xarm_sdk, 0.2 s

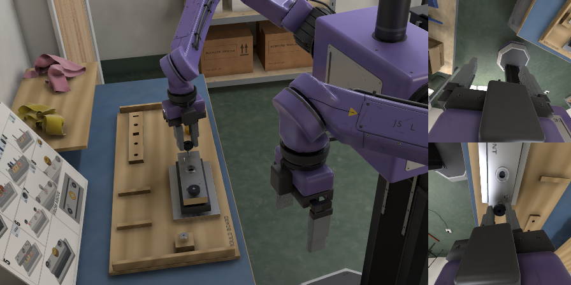R 438 -222 110, -1 0 -100, 100 4 0, 27. L 401 286 269, 0 0 -100, 0 -100 0, 94. Base. Camera 707 806 837, -26 -78 -57, -94 35 -5
right.set_servo_cartesian([438.2, -221.6, 109.6, -179.7, -0.1, 92.3])
right.set_gripper_position(243)
left.set_servo_cartesian([401.2, 286.1, 269.1, -180.0, 0.0, 0.0])
left.set_gripper_position(850)
base.move(0.0, 0.0, 0.0)

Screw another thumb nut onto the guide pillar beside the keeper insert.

right.set_servo_cartesian([439.0, -222.3, 107.5, -179.7, -0.1, 92.2])
right.set_gripper_position(155)
left.set_servo_cartesian([401.1, 286.4, 269.0, -180.0, 0.0, 0.0])
base.move(0.2, 0.0, 0.0)
